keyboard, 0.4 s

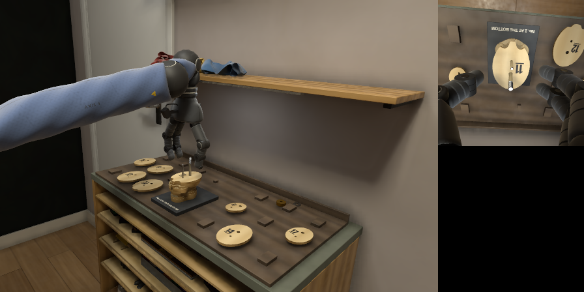R -84 290 869, 1 100 2, -71 -1 70, 83, tips 0 -53 177, 15 52 178, -15 52 178. Base. Camera 441, 1 28 96, 100 -4 0

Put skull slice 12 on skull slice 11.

> a32 r21 w21
